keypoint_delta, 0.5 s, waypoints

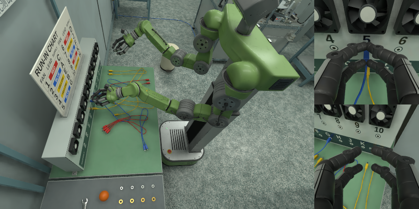R -209 721 931, -76 56 -34, -41 0 91, 15, tips 18 -16 146, 18 16 146, -18 16 146, -18 -16 146. L -280 775 540, -92 38 -6, -7 0 100, 0, tips 18 4 145, 18 -5 146, -18 -8 146, -18 8 146. Base. Camera 941, 9 82 56, 99 -11 0

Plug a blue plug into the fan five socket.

R499499500504502495500502503t500499500i500500500m500500500r500500500 L492501500500498500500498500t500470478i500543464m500543465r500457464 B500500500
